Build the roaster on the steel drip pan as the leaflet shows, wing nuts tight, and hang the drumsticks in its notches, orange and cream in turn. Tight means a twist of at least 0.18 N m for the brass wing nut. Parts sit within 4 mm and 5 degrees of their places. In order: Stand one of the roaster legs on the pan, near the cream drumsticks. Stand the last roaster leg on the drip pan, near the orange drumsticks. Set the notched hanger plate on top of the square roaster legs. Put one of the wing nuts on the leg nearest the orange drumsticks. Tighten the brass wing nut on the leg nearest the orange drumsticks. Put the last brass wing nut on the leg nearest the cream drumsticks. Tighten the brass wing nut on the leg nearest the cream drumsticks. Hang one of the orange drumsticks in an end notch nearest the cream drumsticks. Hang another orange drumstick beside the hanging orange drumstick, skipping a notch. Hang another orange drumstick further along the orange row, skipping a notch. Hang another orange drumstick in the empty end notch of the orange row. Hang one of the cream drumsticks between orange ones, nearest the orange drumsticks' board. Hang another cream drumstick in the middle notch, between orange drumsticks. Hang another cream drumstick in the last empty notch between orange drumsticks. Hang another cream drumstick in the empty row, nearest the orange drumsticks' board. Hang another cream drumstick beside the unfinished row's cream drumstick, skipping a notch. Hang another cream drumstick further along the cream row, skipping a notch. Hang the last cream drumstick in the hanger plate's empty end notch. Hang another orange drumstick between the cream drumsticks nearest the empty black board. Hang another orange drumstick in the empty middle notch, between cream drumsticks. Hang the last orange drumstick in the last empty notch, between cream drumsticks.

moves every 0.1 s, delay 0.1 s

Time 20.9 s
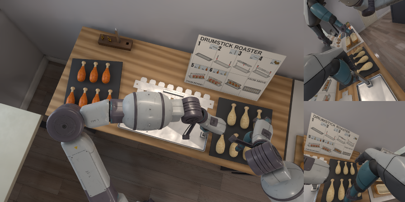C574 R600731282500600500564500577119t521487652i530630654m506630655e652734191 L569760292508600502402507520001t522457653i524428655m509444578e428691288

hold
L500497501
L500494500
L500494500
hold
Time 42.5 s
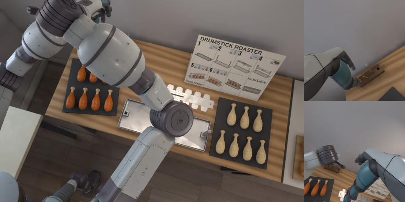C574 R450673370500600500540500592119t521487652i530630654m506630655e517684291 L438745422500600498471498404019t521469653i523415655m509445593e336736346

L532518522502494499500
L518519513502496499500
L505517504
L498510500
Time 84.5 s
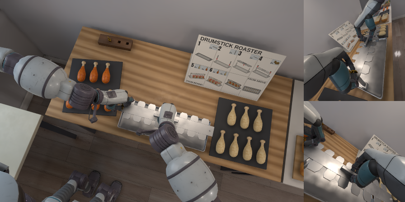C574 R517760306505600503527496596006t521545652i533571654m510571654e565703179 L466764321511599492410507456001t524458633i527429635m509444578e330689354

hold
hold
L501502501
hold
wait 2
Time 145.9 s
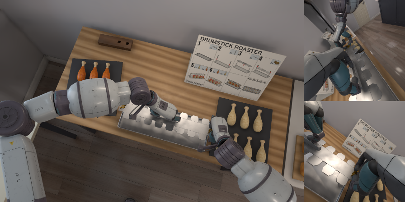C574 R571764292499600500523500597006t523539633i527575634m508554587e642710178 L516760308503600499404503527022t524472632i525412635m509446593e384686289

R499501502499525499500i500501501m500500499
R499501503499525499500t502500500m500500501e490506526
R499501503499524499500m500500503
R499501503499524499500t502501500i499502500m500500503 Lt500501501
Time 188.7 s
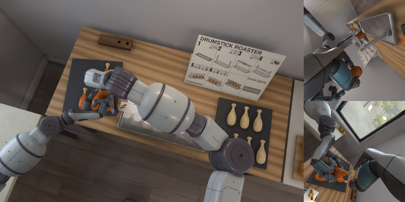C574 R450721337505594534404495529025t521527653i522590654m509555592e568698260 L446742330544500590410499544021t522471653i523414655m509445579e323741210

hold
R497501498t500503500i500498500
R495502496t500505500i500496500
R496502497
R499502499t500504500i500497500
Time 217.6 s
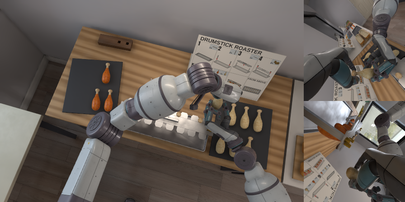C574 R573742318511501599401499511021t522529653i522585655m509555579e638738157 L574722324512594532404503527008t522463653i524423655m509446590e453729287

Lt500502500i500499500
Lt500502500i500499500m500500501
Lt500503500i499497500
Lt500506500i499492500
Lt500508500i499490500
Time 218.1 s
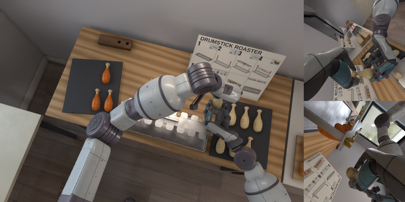C574 R573742318511501599401500511021t522529653i522585655m509555579e638738157 L575722324512594532404503527013t521467653i523421655m509446592e453729287

Lt500505500i499493499
Lt500501500
hold
hold
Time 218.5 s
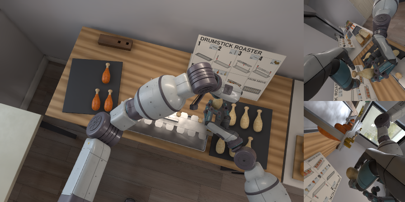C574 R573742318511501599401500511021t522529653i522585655m509555579e638738157 L575722324512594532404503527023t521473653i522412655m509446593e453729287

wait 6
L499498499t500497500i500502500
L498497499t500496499
Lt501492498i501505499m500500498
L499501500t500497500i500502500m500500501
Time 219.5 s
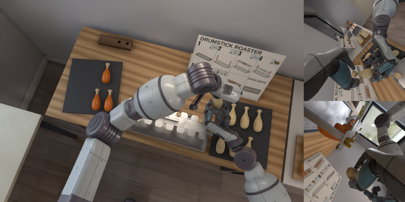C574 R573742318511501599401500511021t522529653i522585655m509555579e638738157 L574722324512594532404503527019t521469653i522414654m509446592e453728287

Lt500498501i500503501m500500501
Lt499499501i500502501
Lt500497500i501504500
Lt500495500i501506500
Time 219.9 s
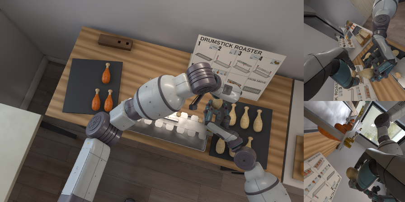C574 R573742318511501599401499511021t522529653i522585655m509555579e638738157 L574722324512594532404503527014t521466653i523417655m509446593e453729287

Li501506500
Lt500496500i500505500
Lt500498499i500503499
Lt501493498i501507498m500500497
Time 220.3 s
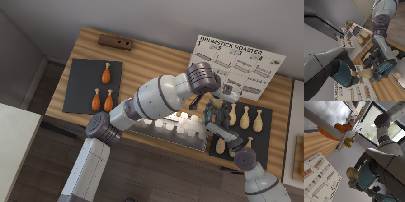C574 R573742318511501599401500511021t522529653i522585655m509555579e638738157 L574722324512594532404503527009t522463654i523421655m509446593e453729287

Rt501509498i501491498m500501500 Lt501489497i502511497m500501496
R500500499t500503500i500497500 Lt501489497i502511497
Rt500499500i500501500m500499500 Lt501488497i502512497m500500496
Rm500499500 Lm500500496
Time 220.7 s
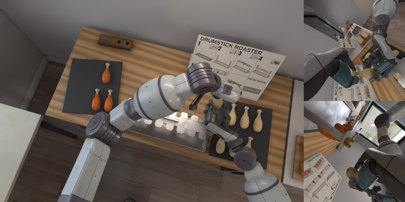C574 R573742317511501599401500511023t521528653i522586655m509556579e638738157 L574722324512594532404503527007t522462653i524422655m509446589e453729287

R500499498t500499500 Lm500500496
R500499492t500499500i500501500 Lm500500496
R500500484t500497500i499503500
R499500471t500494500i499507500m500500504 Lm500500496
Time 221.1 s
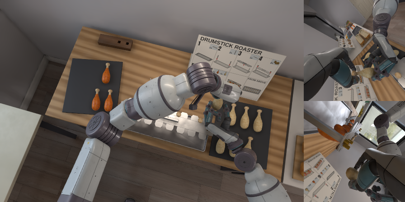C574 R573742315511501599401500511025t521526653i522588655m509555579e638737155 L574722324512594532404503527007t522462653i524423655m509446584e453729287

R501501462498500500500t500499500i500502500m500500507 L499500499
R514507471492501501500t500498500i500502500m500499509 L493502500501499500500m500499497
R529514488486502502500m500500508 L485506502502498500500
R538518499483502503500t500496500i500504500m500500506e513456497 L472514506503496500500
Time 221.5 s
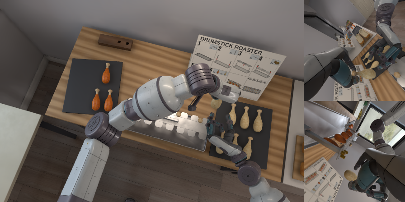C574 R577744302512509599401499512029t521523653i522592655m509554587e641730144 L572722324512594533404503527007t522462653i524422655m509445580e451729287

R542519502482502504500t500500499i500500499m500501504e510463500 L461521508504495500500
R542517501482502504500t500498500i500502500 L455523507505494500500
R542515500482502503500t500499500 L453523505506494501500
R542515499482502503500t500499500 L453520506506494501500
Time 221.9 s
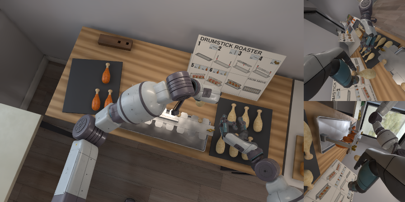C574 R595753303514535593401498515033t521521653i522594655m509555592e646715143 L555732328509591540402502519007t522462653i524422655m509445580e436738287

R541518499482502503500 L453521507505493501500
R540519501482503503500 L452522508505493501500
R539518503482503503500t500501500i500499499e501495515 L452522508505494500500
R538518504482502503500 L453522507505494500500
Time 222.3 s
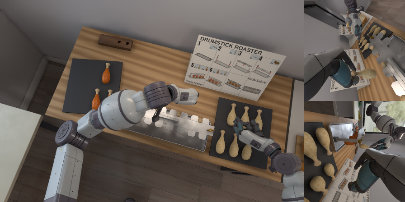C574 R613762302514558580402497519034t521521653i522595655m509555592e646711145 L534740331504587549400500509007t522462653i524422655m509445580e416746282

R540517504482502502500i500499500 L454522506505494501500
R540518503482503502500 L454522508505493501500
R539519502483503503500 L453522508505493501500
R535523501484503503500 L455523503505494501500
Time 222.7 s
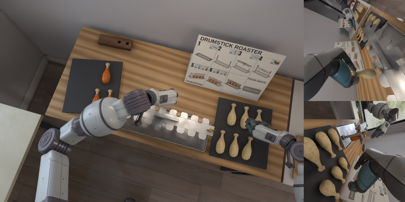C574 R630770302513578562403498522032t521522653i522594655m509555592e646712154 L513750334499583556400499499007t522462653i524423655m509445580e395752275

R530526501486502502500e496504527 L460522497504495500500
R518524502491501500500e496504519 L474518491502497500500
R507518502 L488511488
R501512500 L497505491
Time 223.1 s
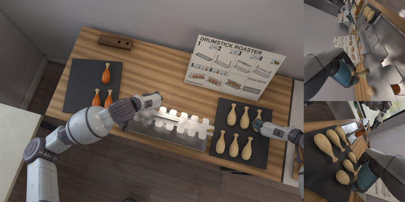C574 R640780302512587548403499524032t521522653i522594655m509555592e644714165 L499758333496580560400499493007t522462653i524423655m509445580e379756265

hold
hold
L500501500
hold
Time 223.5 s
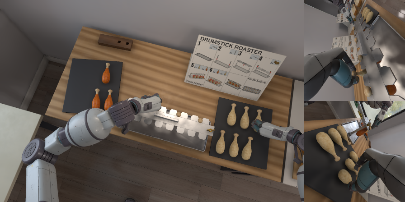C574 R641783302512587548403500525032t521522653i522594655m509555592e644715165 L498759331495580560400499493007t522462653i524423655m509445580e378757264

hold
R502505502 L498499493
R503512503501500500500 L495499486
R503520503 L493500480
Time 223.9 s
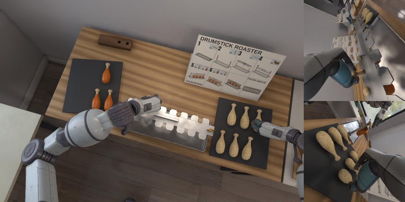C574 R641784303512587548403500525032t521522653i522594655m509555592e644716166 L498759329495580559400499493007t522462653i524423655m509445580e377757263

R502523502 L493501478
R501522500 L494502480
R501517500t500501500i500498500 L496502486t501491498i501509497m500499499
R501509500t500505500i500494500 L498502494t500497499i500503499m500500499
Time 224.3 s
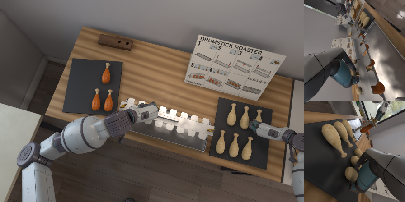C574 R642793303512587549403500525032t521522653i522594655m509555592e642720168 L495760321495580560400499493007t522462653i524422655m509445580e372758260

Lt500501500i500499500m500501500
R500502500t500504500i501494500 Lm500501501
Rt500504500i501494500 L500502500t500501500
Ri500499500 Li500499500
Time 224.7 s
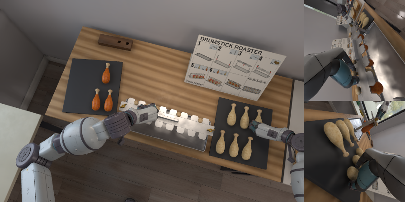C574 R642795303512587549403500525024t521526653i522587655m509555592e642721168 L494760320495580560400499493010t522464653i523421655m509445579e372758259

Rt500499500i500498500 L500501500t500503500i500497500
Rt500504499i500494499 L500494500t500505500i500493500m500500502
Rt501508499i502489498m500499496 L500485500t500504500i500492500m500500506
Rt501512498i502487497 L500475498i500496500m500500507
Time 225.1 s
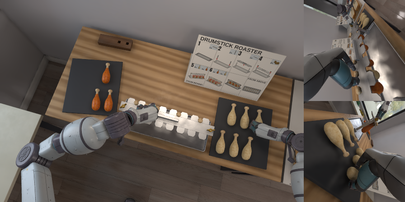C574 R642795303512587549403500525023t521527653i522586655m509555592e642721168 L494758320495580560400499493016t522467653i523416655m509445581e372758259

R500498500i502489497m500500496 L502470494i499500500m500500508
R500491500t501513498i502488498m500500496 L514471491498502500500t500501500m500500507
R499482500m500500496e503490497 L528474490494504500500t500502500i499500500
R494471497503499500500m500500496e506485488 L540476492492505500500
